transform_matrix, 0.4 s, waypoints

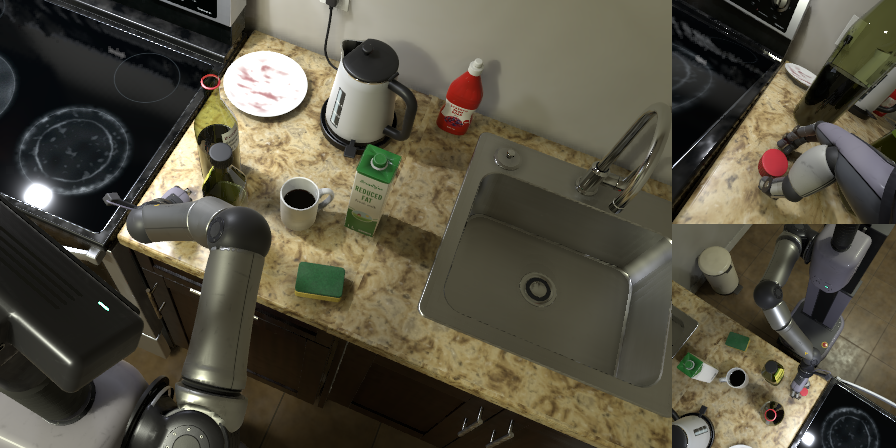R 491 166 925, 8 34 -94, 97 -25 0, 43, tips 13 13 104, 20 69 105, 5 70 105, -8 34 54. Camera -13 -303 2091, 47 10 -88, 38 -92 9
matrix: 0.230 0.969 0.084 0.491 0.907 -0.245 0.343 0.166 0.353 -0.003 -0.936 0.925; gripper: 0.043; thumb: 0.013 0.013 0.104; index: 0.020 0.069 0.105; middle: 0.005 0.070 0.105; ring: -0.008 0.034 0.054

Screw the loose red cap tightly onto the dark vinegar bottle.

gripper: 0.037; thumb: 0.013 0.015 0.104; index: 0.020 0.065 0.105; middle: 0.005 0.065 0.105; ring: -0.008 0.034 0.055
